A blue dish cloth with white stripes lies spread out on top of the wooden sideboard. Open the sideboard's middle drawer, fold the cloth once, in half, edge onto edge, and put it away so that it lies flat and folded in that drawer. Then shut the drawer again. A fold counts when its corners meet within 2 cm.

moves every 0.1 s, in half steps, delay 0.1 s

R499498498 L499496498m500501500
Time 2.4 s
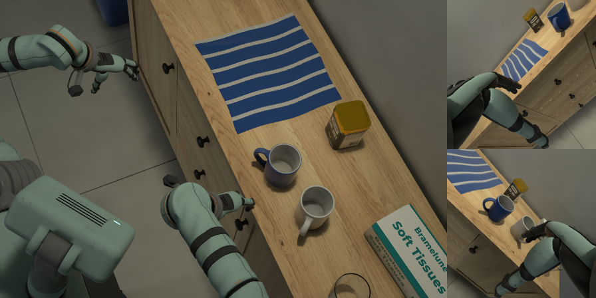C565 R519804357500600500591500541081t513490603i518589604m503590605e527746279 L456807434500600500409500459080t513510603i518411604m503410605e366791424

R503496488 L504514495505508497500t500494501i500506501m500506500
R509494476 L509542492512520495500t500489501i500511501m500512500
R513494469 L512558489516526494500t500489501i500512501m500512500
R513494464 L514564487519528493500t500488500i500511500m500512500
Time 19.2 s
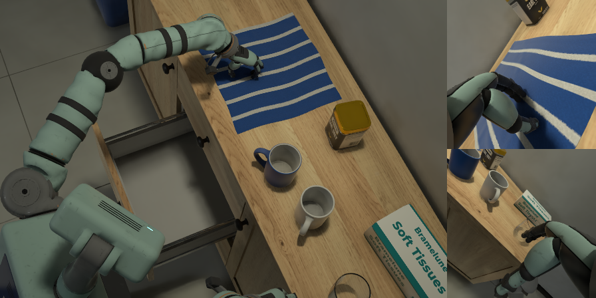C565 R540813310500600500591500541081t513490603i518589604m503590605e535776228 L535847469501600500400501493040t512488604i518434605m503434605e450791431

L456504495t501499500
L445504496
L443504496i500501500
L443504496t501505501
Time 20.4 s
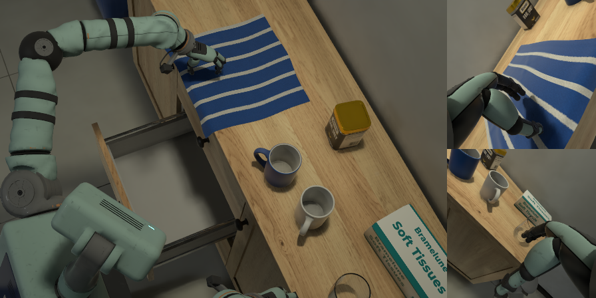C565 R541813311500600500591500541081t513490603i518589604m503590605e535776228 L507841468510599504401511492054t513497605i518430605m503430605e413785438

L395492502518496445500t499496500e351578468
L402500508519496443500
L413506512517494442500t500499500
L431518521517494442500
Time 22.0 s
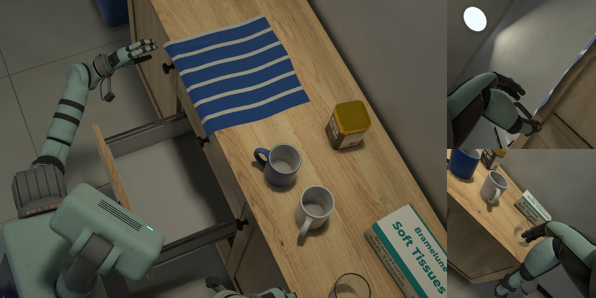C565 R540813311500600500591500541081t513490603i518589604m503590605e535776228 L473852487590517540477597509050t513492605i518429605m503429605e409875405

L536500511
L533496510
L528492510
L524490509
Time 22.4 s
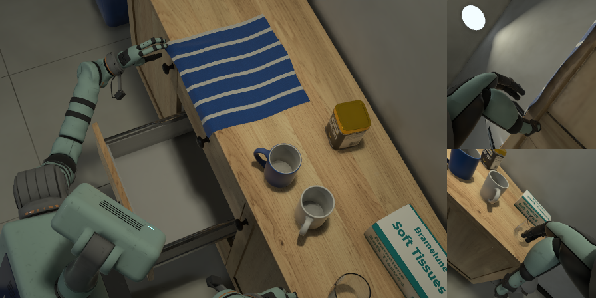C565 R540813311500600500591500541081t513490603i518589604m503590605e535776228 L480853489590517540478597509050t513492605i518429605m503429605e416875407

L513494504
hold
hold
Lt500498500i500503500m500503500
Lt500495500i500505500m500505500
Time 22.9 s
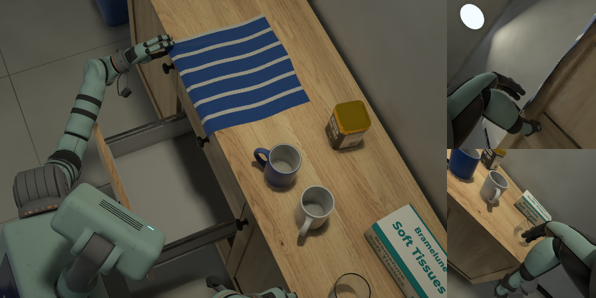C565 R540813311500600500591500541081t513490603i518589604m503590605e535776228 L484852491590517540477597509050t513492605i518429605m503429605e419874409

hold
Lt500496500i500505500m500505500
Lt500496500i500505500m500505500
Lt500496500i500505500m500505500
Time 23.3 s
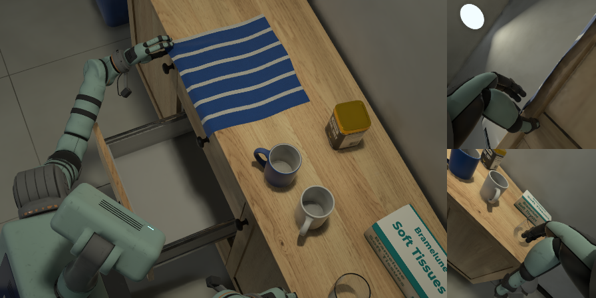C565 R540813311500600500591500541081t513490603i518589604m503590605e535776228 L484852491590517540477597509041t513488605i518434605m503434605e419874409

Lt500496500i500505500m500505500
Lt500496500i500505500m500505500
Lt500495500i500505500m500505500
Lt500495500i500505500m500505500
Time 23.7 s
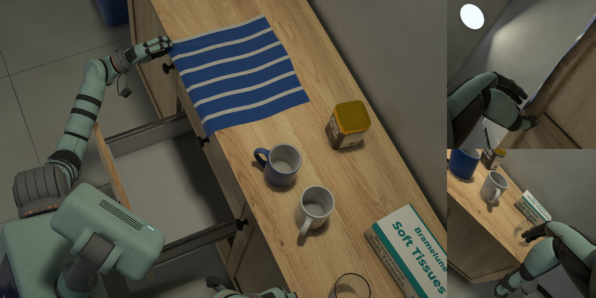C565 R540813311500600500591500541081t513490603i518589604m503590605e535776228 L484852491590517540477597509030t513484605i518441605m503440605e419874409

Lt500495500i500506500m500505500
Lt500495500i500506500m500505500
Lt500495500i500506500m500505500
Lt500495500i500506500m500505500
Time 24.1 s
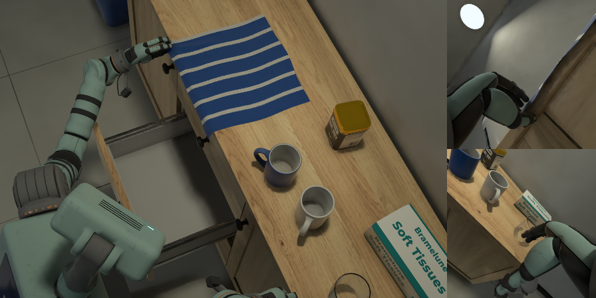C565 R540813311500600500591500541081t513490603i518589604m503590605e535776228 L484852491590517540477597509018t513478605i518447606m503446605e419874409

Lt500495500i500506500m500505500
Lt500494500i500506500m500505500
Lt500494500i500507500m500505500
Lt500494500i500507499m500505500
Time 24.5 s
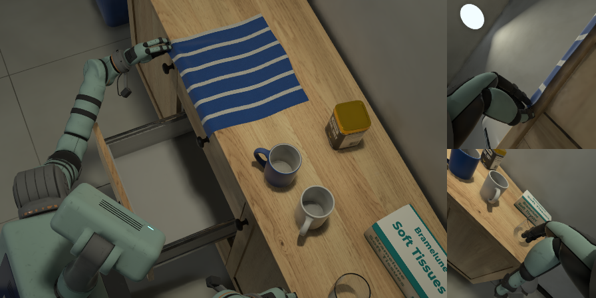C565 R540813311500600500591500541081t513490603i518589604m503590605e535776228 L484852491590517540477597509006t513472605i518453606m503452605e419874409

Lt500494500i500507498m500505500
Lt500494500m500505500
Lt500492499m500505500
Lt501489497i499507498m500503499
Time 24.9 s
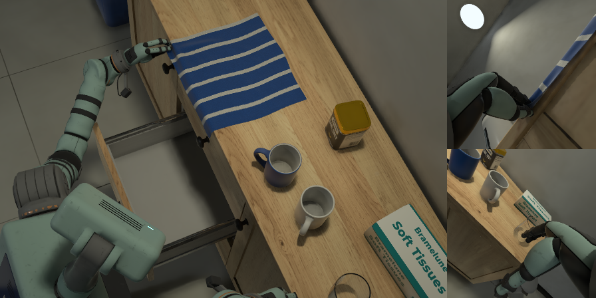C565 R540813311500600500591500541081t513490603i518589604m503590605e535776228 L484852491590517540477597509000t513469606i518458606m503458606e419874409

Lt502476490i497516493m501507496
Lt504465482i496523488m501511493
Lt505463479i495525486m501512493
Lt506465480
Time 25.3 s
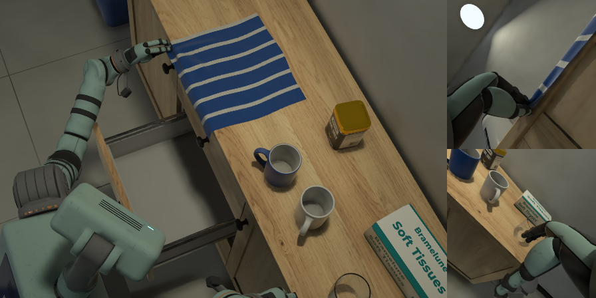C565 R540813311500600500591500541081t513490603i518589604m503590605e535776228 L484852491590517540477597509000t511465605i519459605m504460605e419874409

hold
hold
hold
hold
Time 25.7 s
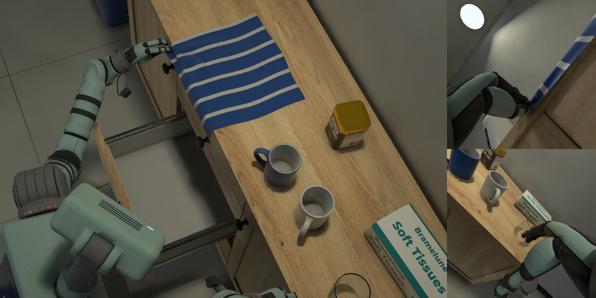C565 R540813311500600500591500541081t513490603i518589604m503590605e535776228 L483852491590517540477597509000t510464605i518461604m503459606e419874409

Lm501513492
hold
hold
L500494500
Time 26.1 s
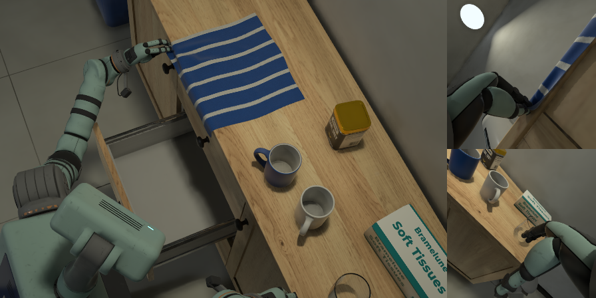C565 R540813311500600500591500541081t513490603i518589604m503590605e535776228 L484852491590517540477597509000t509464604i518462604m503459606e419874408

hold
hold
hold
hold
hold
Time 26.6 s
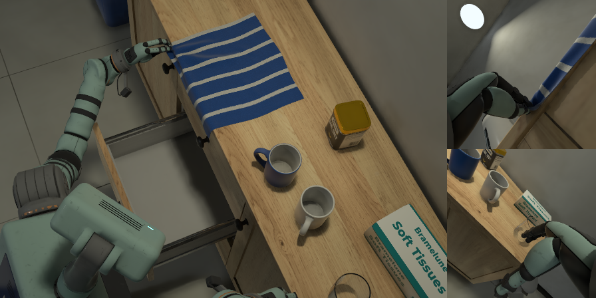C565 R540813311500600500591500541081t513490603i518589604m503590605e535776228 L484852491590517540477597509000t510463604i518461604m503459606e419874409

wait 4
L501472484522504511500
L501446469543510523500
L501438463550512527500
L504438459551512525500
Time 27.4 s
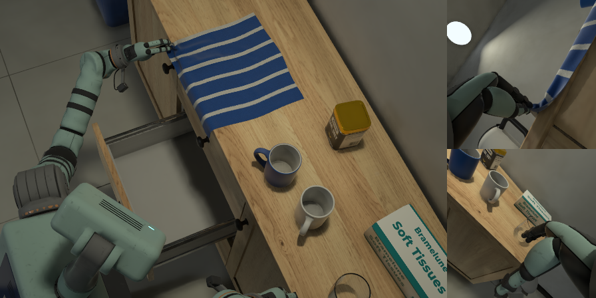C565 R540813311500600500591500541081t513490603i518589604m503590605e535776228 L484845487590519540467590530000t510463604i518461604m503459606e416872411

L511438457551512525500
L516440455551514525500
L519440449551514525500
L520442447550514527500
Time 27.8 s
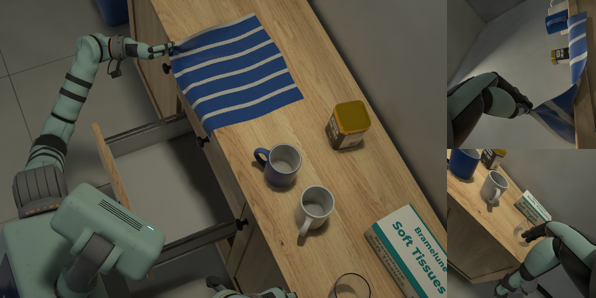C565 R540813311500600500591500541081t513490603i518589604m503590605e535776228 L487832477589521540456563564000t510463604i518461604m503458606e410867417

L520442447550514527500
L520444447551516525500
L520446447551516525500
L519450449547514524500
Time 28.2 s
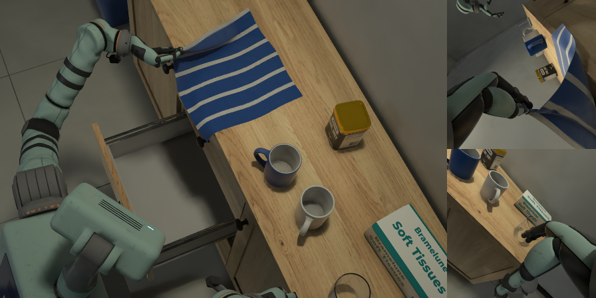C565 R540813311500600500591500541081t513490603i518589604m503590605e535776228 L491821466589524540455523586000t509462604i518462604m503458607e405857425

L512468468527508514500
hold
L499496498500502500500
hold
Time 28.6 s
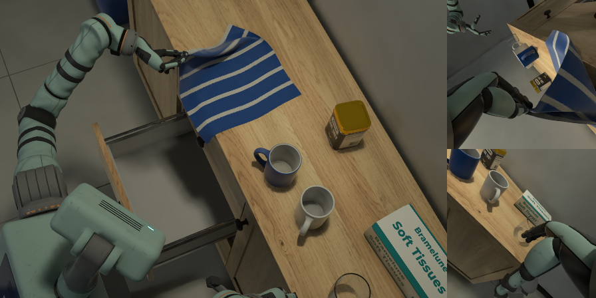C565 R540813311500600500591500541081t513490603i518589604m503590605e535776228 L494816461588526540458504591000t509462604i518462604m503458607e404849430

hold
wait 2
L499494496
hold
hold
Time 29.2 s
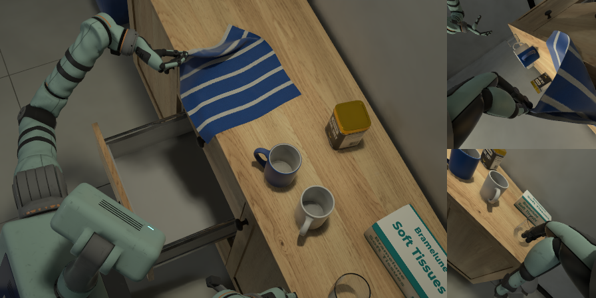C565 R540813311500600500591500541081t513490603i518589604m503590605e535776228 L494816460588526539458504591000t509462604i518462604m503458607e404849430

hold
hold
hold
hold
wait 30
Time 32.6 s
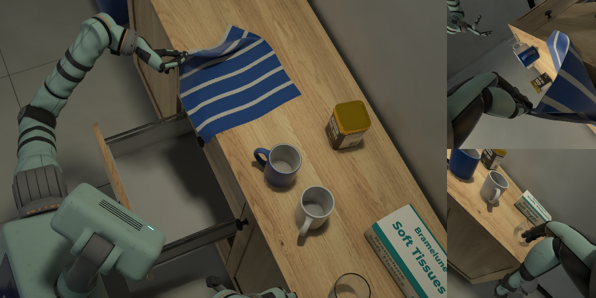C565 R540813311500600500591500541081t513490603i518589604m503590605e535776228 L494816460588526539458505591000t509462604i518462604m503457607e404849430

hold
hold
hold
hold
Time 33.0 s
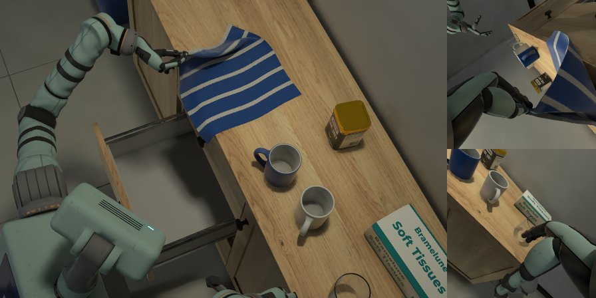C565 R540813311500600500591500541081t513490603i518589604m503590605e535776228 L494816460588526539458505591000t509462604i518462604m503457607e404849430

hold
hold
hold
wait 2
Lt508469482
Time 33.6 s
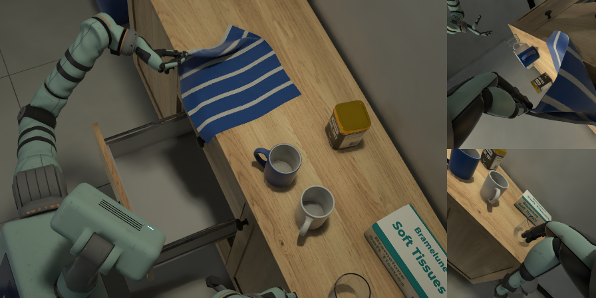C565 R540813311500600500591500541081t513490603i518589604m503590605e535776228 L494816460588526539458504591000t509462604i518462604m503457607e404849430

hold
hold
hold
hold
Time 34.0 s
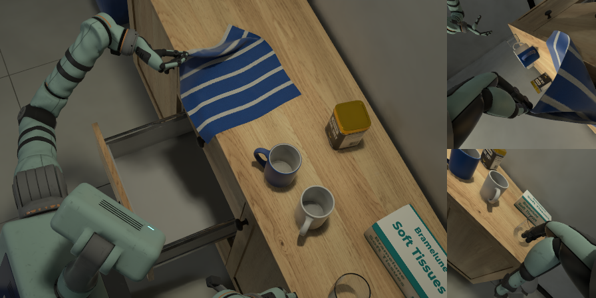C565 R540813311500600500591500541081t513490603i518589604m503590605e535776228 L494816460588526539458504591000t509462604i518462604m503457607e404849430

hold
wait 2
Li496520488
hold
hold
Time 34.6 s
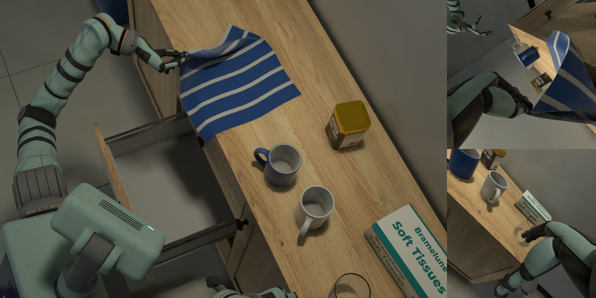C565 R540813311500600500591500541081t513490603i518589604m503590605e535776228 L494816460588526539458505591000t509461604i518462604m503457607e404849430

hold
hold
hold
hold
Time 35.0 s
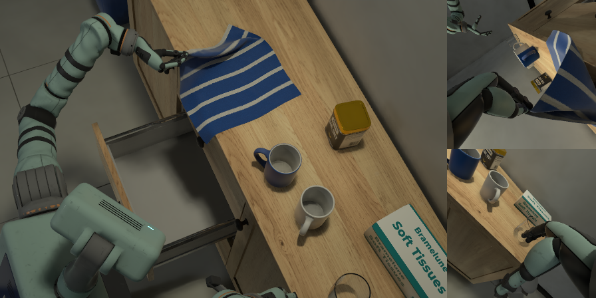C565 R540813311500600500591500541081t513490603i518589604m503590605e535776228 L494816460588526539458504591000t509461604i518462604m503457607e404849430

hold
hold
hold
L509508471522506511500
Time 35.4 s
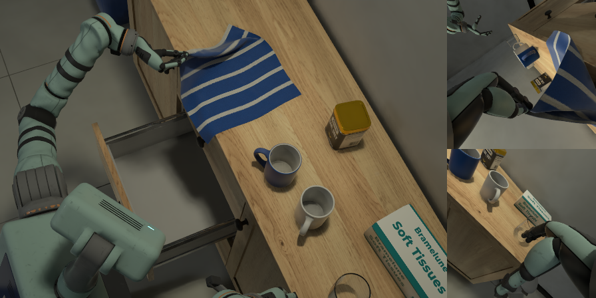C565 R540813311500600500591500541081t513490603i518589604m503590605e535776228 L494816460588526539458504591000t509461604i518462604m503457607e404849430

L518520445545514524500
L519524437550516527500
R499498496 L521528437550516527500
L520532441550518527500
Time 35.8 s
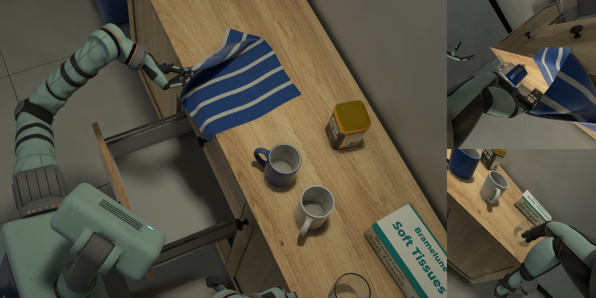C565 R540813311500600500591500541081t513490603i518589604m503590605e535776228 L498821450587528540469470590000t509460603i518463604m503456607e403846432

L518536447550520527500
L517542451551520525500
L516544453549518525500
L516542455546518526500
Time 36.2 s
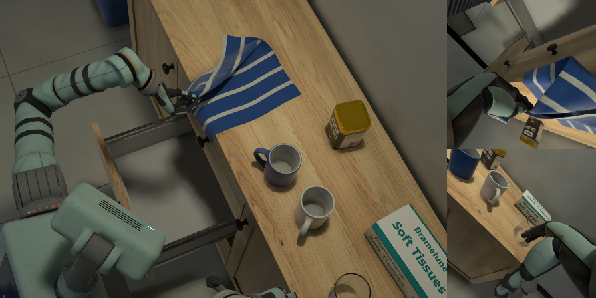C565 R540813311500600500591500541081t513490603i518589604m503590605e535776228 L502831438587530539491432573000t509460603i518463604m503456607e403840435

L514540460546518526500e528466519
L513540464547518524500e535470517
L512538466543518523500e535468517
L506522479525510516500e524480511
